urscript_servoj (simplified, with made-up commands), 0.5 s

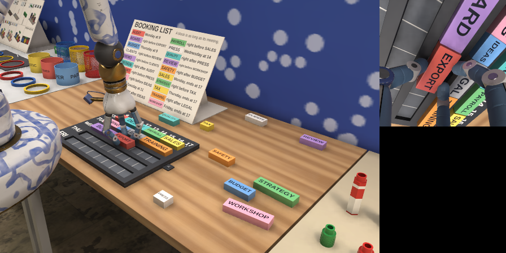R joints -6 38 -1 129 3 6 3, 434 33 35, 12 1 -99, 99 0 12, 33, tips 0 -30 147, 18 12 148, -18 12 147. Torso joints 565. Base. Camera -108 -722 514, 66 61 -44, 68 -73 1
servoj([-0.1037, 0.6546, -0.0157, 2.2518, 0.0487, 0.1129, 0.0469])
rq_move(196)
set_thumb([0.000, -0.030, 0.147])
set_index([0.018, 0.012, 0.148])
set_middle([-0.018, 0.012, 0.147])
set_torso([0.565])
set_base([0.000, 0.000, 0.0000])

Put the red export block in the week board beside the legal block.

servoj([-0.1051, 0.6552, -0.0158, 2.2538, 0.0492, 0.1096, 0.0478])
rq_move(182)
set_thumb([0.000, -0.035, 0.146])
set_index([0.021, 0.014, 0.148])
set_middle([-0.021, 0.014, 0.147])
